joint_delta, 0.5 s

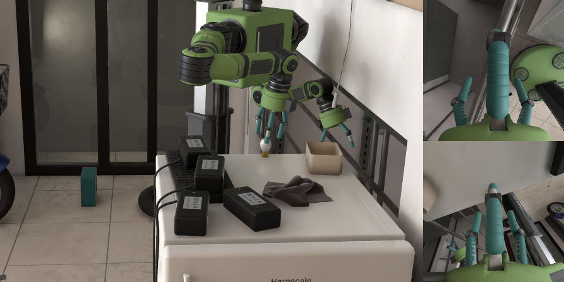R joints 83 66 -88 140 -86 92 -76, 283 -216 919, -18 0 -98, -49 -87 9, 64. L joints -30 11 -5 144 1 -84 12, 316 214 777, 48 0 -88, 0 -100 0, 102. Torso joints 710. Camera 1345 -1821 1513, -59 75 -31, 78 63 3

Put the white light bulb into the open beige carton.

R444500466501421464500500
